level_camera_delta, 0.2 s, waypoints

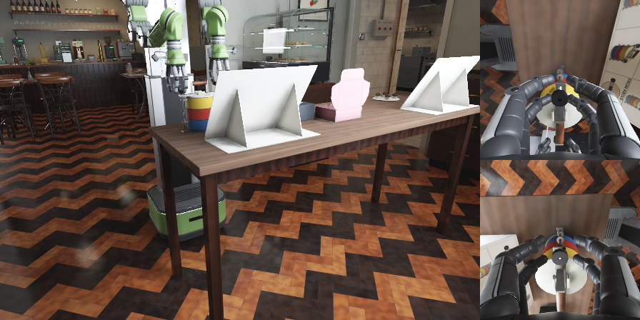R -257 159 1286, 0 100 0, -50 0 86, 43, tips 18 -29 147, 18 30 146, -18 30 146, -18 -30 146. L -92 142 1384, 0 100 0, 51 0 -86, 17, tips 18 17 147, 18 -17 146, -18 -20 147, -18 20 147. Base. Camera 1160, -1 34 94, 100 2 0

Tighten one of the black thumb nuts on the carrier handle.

R501505501500500500492t500502500i500498500m500498500r500502500 L500505500500500500501t500500500i500500500m500509497r500491497 B500500500
